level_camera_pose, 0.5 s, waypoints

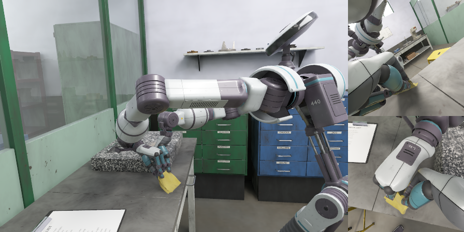R -57 488 1135, 38 79 -47, -80 54 25, 0, tips 22 46 153, 26 66 155, 9 56 78. L -84 487 1081, 37 89 -26, -80 44 41, 0, tips 21 -46 154, 25 -66 156, 9 -56 78. Camera 1401, -1 19 98, 100 4 0
R486622534538579453420554525000t500500500i500500500m500500500 L479622520537589474420544541000t500500500i500500500m500500500

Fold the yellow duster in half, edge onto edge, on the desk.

R477632539538580453419553526000t501515495i502485494 L471632525536590474420544541000t502483495i503514495
